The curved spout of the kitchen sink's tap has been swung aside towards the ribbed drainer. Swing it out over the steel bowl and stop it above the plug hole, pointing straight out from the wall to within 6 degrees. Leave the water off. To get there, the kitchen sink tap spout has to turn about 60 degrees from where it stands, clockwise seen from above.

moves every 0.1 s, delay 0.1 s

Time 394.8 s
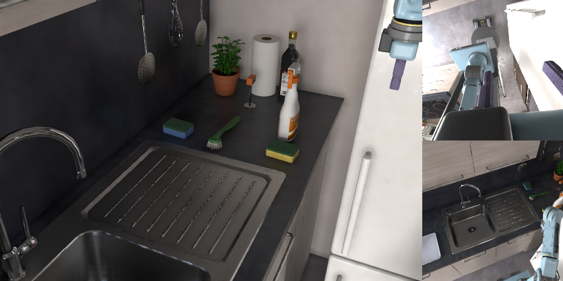C531 R587584442500600500542500591072e626560376

hold
R497501500
R493502500500499501500
R486504500500499503500
R481506501501499504500
R475508501501498505500
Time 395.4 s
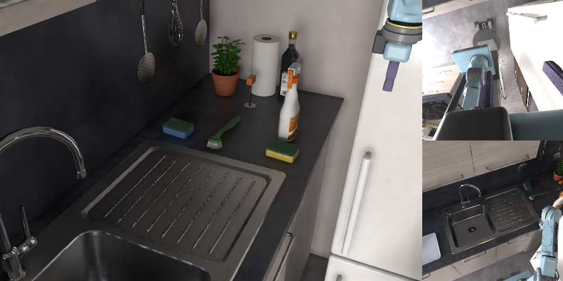C531 R581586442496600501541501591072e625560377

R469509501501497506500
R461511502502497507500
R455512502502497509500
R453513502502496509500
R451514501502496510500
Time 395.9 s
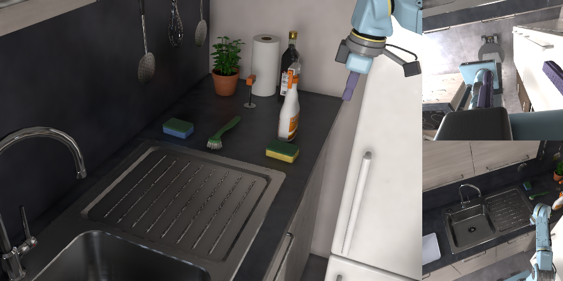C531 R560592443483598503535503594072e619560381

R450514501502496510500
R449512502502496510500
R449512503502497510500
R448513504502497510500
R449513503502496510500
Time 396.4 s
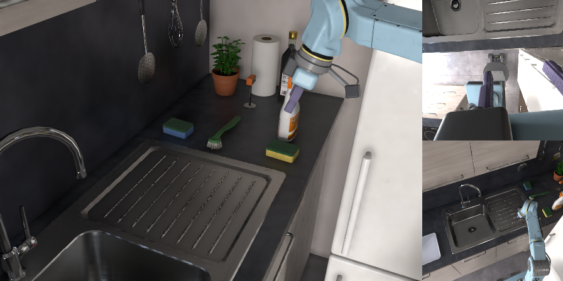C531 R532599445465594504527506596072e608562387

R449514503502496509500
R449514502502496510500
R450514502502496510500
R451514501502497510500
R450514501502497510500
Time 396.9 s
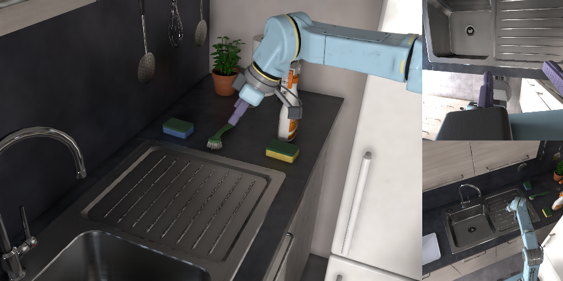C531 R504607446449586504519507598072e594566393

R450514501502496510500
R451513502502496510500
R451513502502496510500
R452513502502496509500
R453513502502496510500
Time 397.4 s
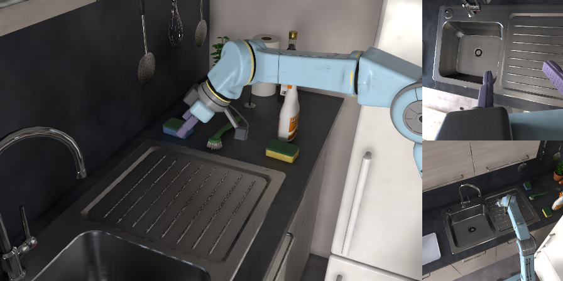C531 R480613447436577502511506599072e582571399

R455514501502496510500
R457515501502497510500
R458515501502497510500
R459515502502496510500
R462515502502496510500
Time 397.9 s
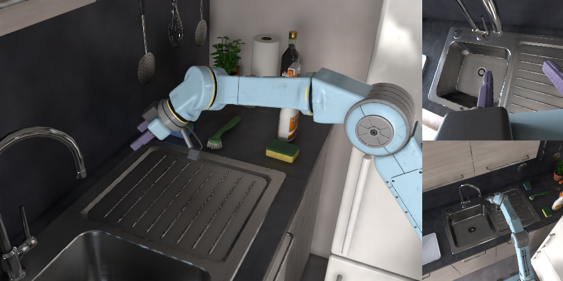C531 R454622447423563499502504600072e565584409

R466513501502497509500
R471511501502497508500
R477509500502497507500
R482509500501498506500
R487506499501499504500
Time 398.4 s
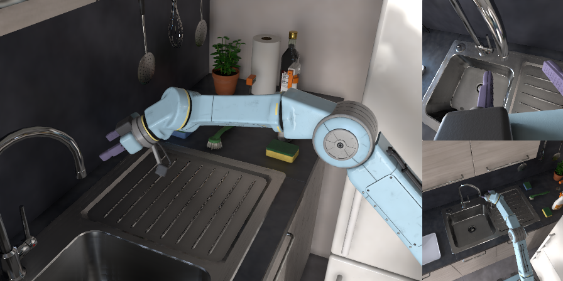C531 R439628447415552496496501600072e557595415

R491505500501499503500
R495503500500499502500
hold
hold
R500500500500500500495
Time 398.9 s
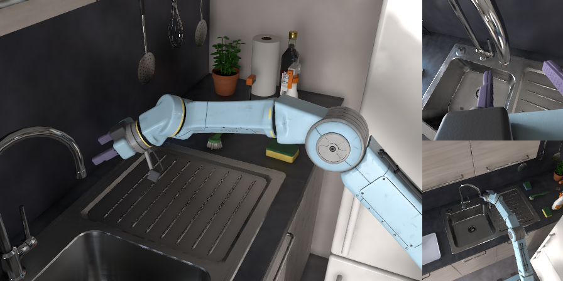C531 R436630447413550496495500600072e555597417

R495502500
R490505500500500500490
R486508500
R483508501500500500492
R482508502
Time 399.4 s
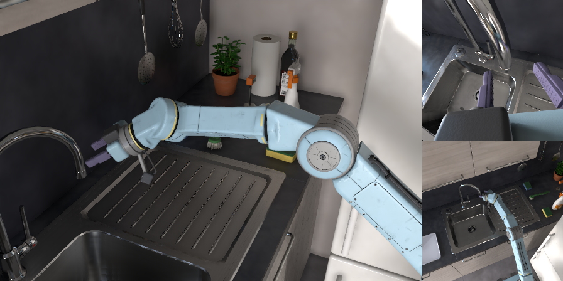C531 R432632447413550496495500600057e552601417

R482509502500500500492
R483508503
R485506503500500500491
R489504503
R493503503
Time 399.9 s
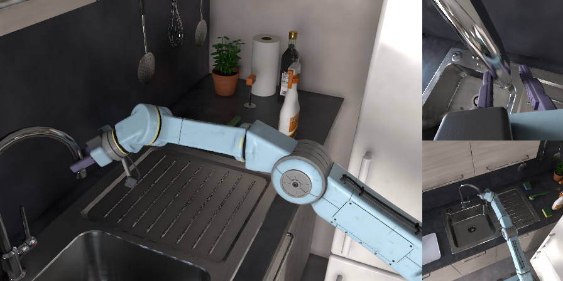C531 R423636449414550495495500600037e542615417

hold
hold
hold
R500500500500500501479
hold
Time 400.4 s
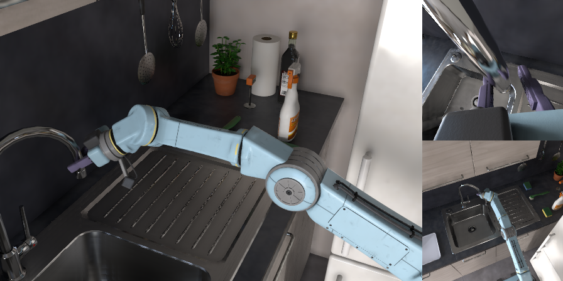C531 R422636449413550495495500600037e539620417

hold
hold
R500500500
hold
hold
R500500500500500500490
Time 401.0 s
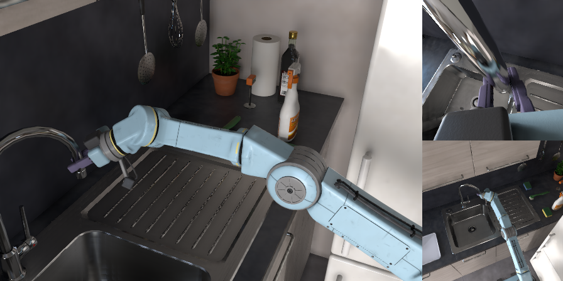C531 R422636449413549496495500600023e540619417

hold
hold
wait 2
R501500499500501500500
R501500498500502500500
R502501496500503499500
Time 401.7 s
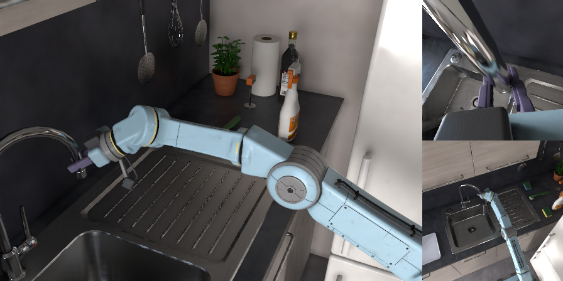C531 R422636449413549496496500600023e540617417

R503501494500504499500
R504501492500506499500
R505500490500506500500
R506500489500507500500
R506500487500508499500
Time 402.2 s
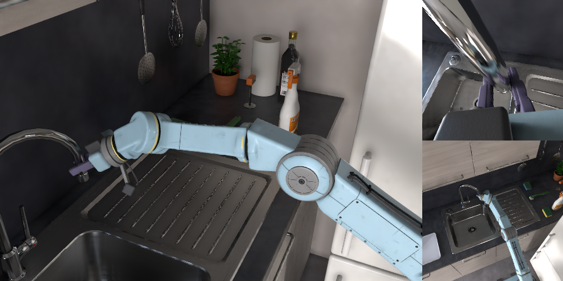C531 R424636446413549506507500600023e544606410

R506500487500508499500
R505500487500508500500
R504500487500508500500
R504500487500508500500
R503500487500508500500
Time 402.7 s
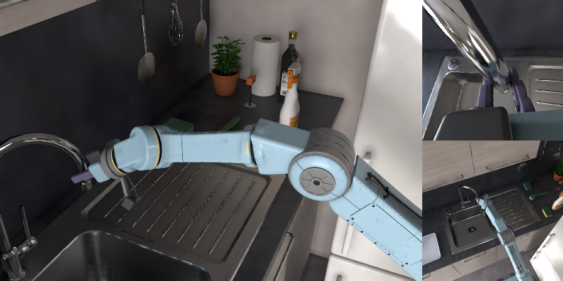C531 R427636439415550519522500598023e545600400

R503501487500508500500
R503501487500508500500
R502500488500509499500
R502500488500509499500
R501500487500509500500
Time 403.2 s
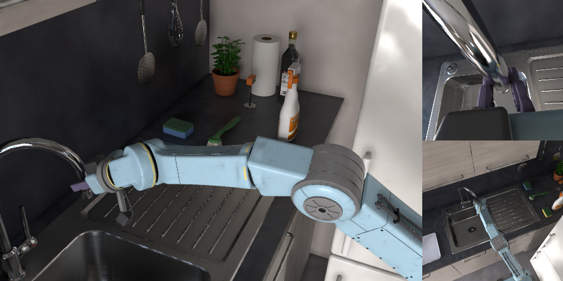C531 R429636432421550535540500592023e543598379

R501501487500509500500
R500501486500508500500
R499501486500508500500
R499501485500508500500
R498501485500509500500
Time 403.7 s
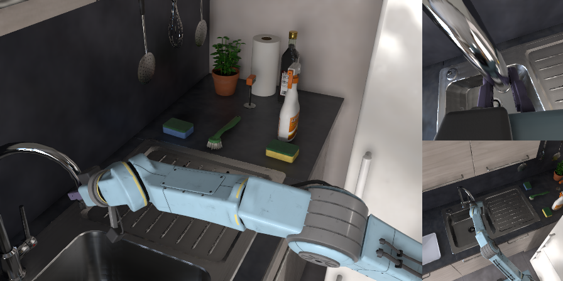C531 R429636425428550548555500583023e538605362

R498501486500509499500
R497501487500508500500
R497501487500508500500
R497500486500508500500
R496500486500508500500
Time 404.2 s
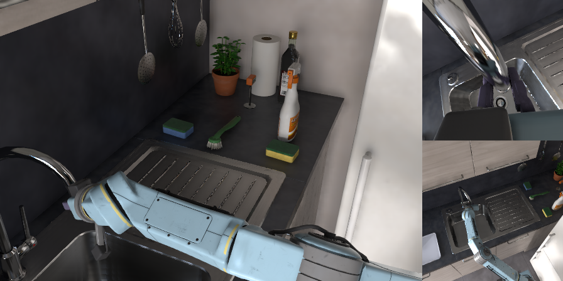C531 R429636417437550560569500572023e534616352

R495500486500508500500
R494500487500508500500
R494500488500507500500
R495500490500506500500
R495500492500505500500
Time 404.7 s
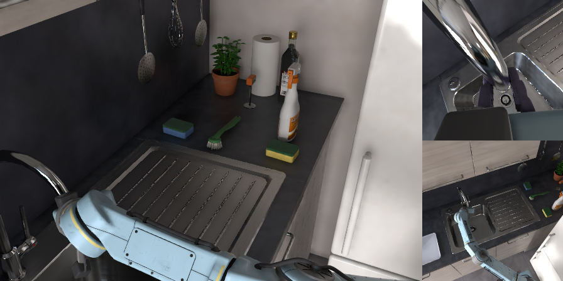C531 R427636411448550570580500560023e530626352

R496500494500504500500
R497500496500502500500
R497501497501501500500
hold
hold
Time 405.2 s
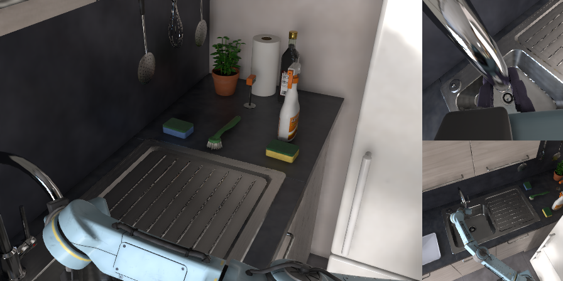C531 R426636408453550573584500554023e528629356

hold
R498501500500499500540
R498501500500499500540
R499501500500499500540
R500500500500500500537
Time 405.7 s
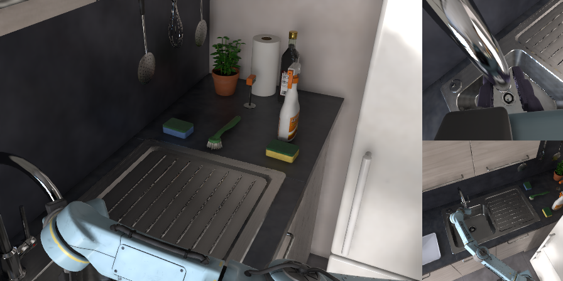C531 R425637408453550573584500554041e528629356

hold
hold
hold
R500499498
R501497495
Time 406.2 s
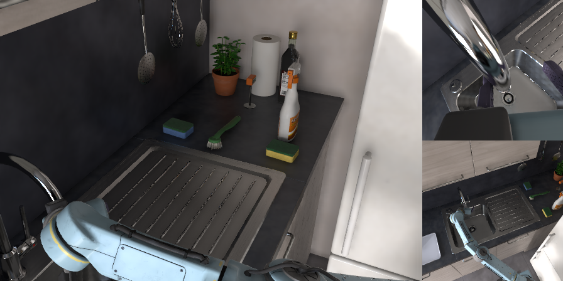C531 R425637408453550573584500554072e528629356

R502495490
R504493486
R506492484
R509491484
R513490482
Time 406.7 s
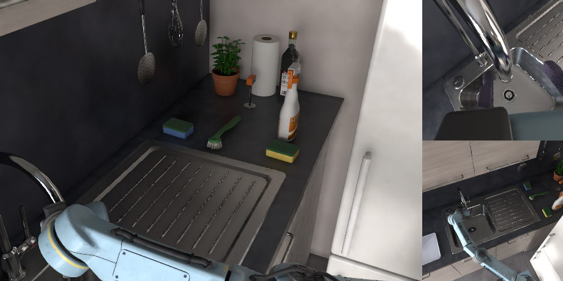C531 R427634402453550573584500554072e529627352

R516489481e513491472
R518489481e515491471
R520490482e516488471
R523489482e520487470
R526489481
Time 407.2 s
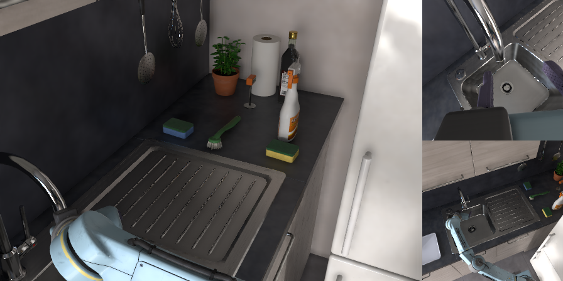C531 R437627391453550573584500555072e539620333

R528491481
R529492482
R523495486
R516497491
R508499496
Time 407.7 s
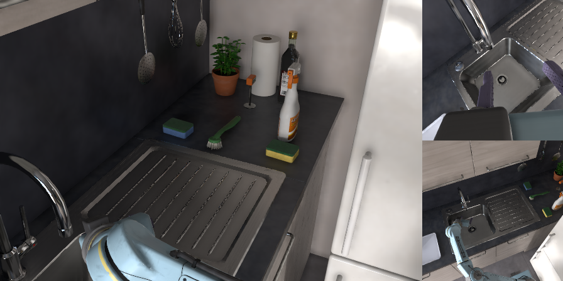C531 R451623382452550573584500555072e552614320

hold
hold
hold
hold
hold
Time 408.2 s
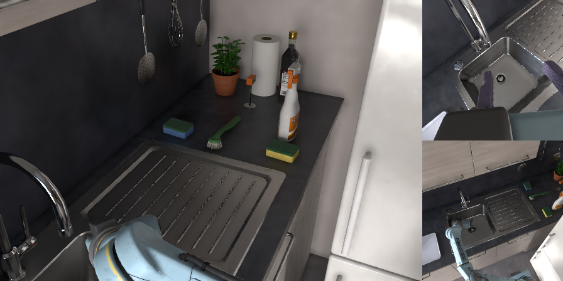C531 R452623381453550573584500554072e552614319

hold
hold
hold
hold
hold
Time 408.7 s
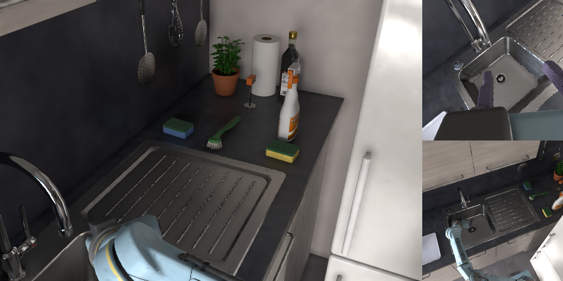C531 R452623381453550573584500554072e552614319

done
